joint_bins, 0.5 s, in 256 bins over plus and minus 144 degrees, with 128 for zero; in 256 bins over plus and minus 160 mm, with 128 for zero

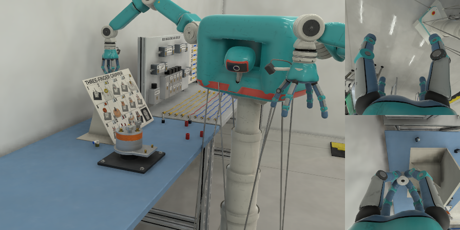R joints 0 123 -67 78 155 -51 -130, 140 -768 235, 0 2 -100, 34 94 1, 17, tips 0 -14 122, 15 0 123, 0 16 122, -15 0 123. L joints 38 82 -24 127 -86 101 -37, 338 367 305, 0 0 -100, 0 -100 0, 126, tips 0 73 123, 73 0 123, 0 -73 123, -73 0 123. Torso joints 551. Base. Camera 1255 792 536, -69 -68 -26, -71 71 3

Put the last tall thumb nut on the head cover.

148 141 125 148 112 124 131 4 128 128 128 128 128 128 128 128 128 128 128 128 128 128 128 128 128 128 128 255 128 128 128 128 128 128 128 128 128 128 128 128 128 128 128 128
